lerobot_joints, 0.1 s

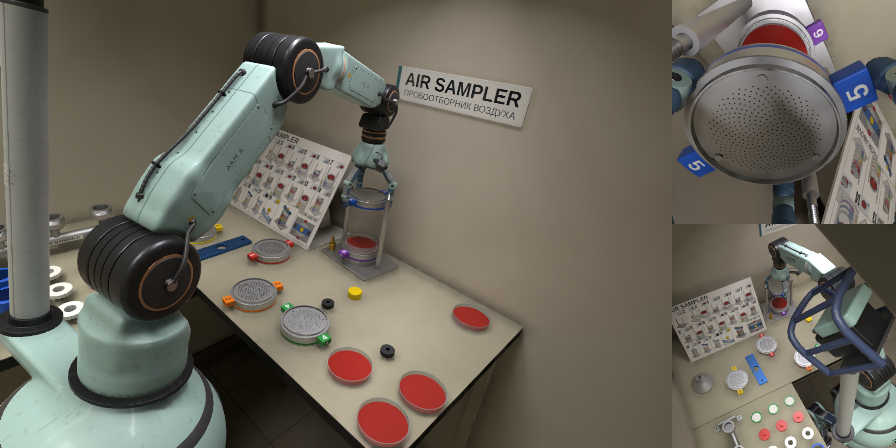R joints 1 31 66 0 72 -106, 579 -8 198, 0 0 -100, -25 97 0, 111, tips 0 -64 148, 55 32 147, -55 31 148. Torso joints 202. Base. Camera -297 -462 586, 77 47 -43, 56 -82 10
{"j1.pos": 0.9, "j2.pos": 31.2, "j3.pos": 66.4, "j4.pos": 0.3, "j5.pos": 72.2, "j6.pos": -105.7, "grip.pos": 78, "thumb_x.pos": 0.0, "thumb_y.pos": -63.6, "thumb_z.pos": 147.5, "index_x.pos": 55.3, "index_y.pos": 31.7, "index_z.pos": 147.5, "middle_x.pos": -55.1, "middle_y.pos": 31.3, "middle_z.pos": 147.7, "t1.pos": 201.5, "forward.pos": 0.0, "left.pos": 0.0, "turn_left.pos": 0.0}

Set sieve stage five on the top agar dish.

{"j1.pos": 0.9, "j2.pos": 33.1, "j3.pos": 70.3, "j4.pos": 0.3, "j5.pos": 66.2, "j6.pos": -105.6, "grip.pos": 68, "thumb_x.pos": 0.0, "thumb_y.pos": -48.2, "thumb_z.pos": 147.9, "index_x.pos": 35.3, "index_y.pos": 19.4, "index_z.pos": 147.5, "middle_x.pos": -35.4, "middle_y.pos": 19.1, "middle_z.pos": 147.7, "t1.pos": 201.6, "forward.pos": 0.0, "left.pos": -0.1, "turn_left.pos": 0.0}
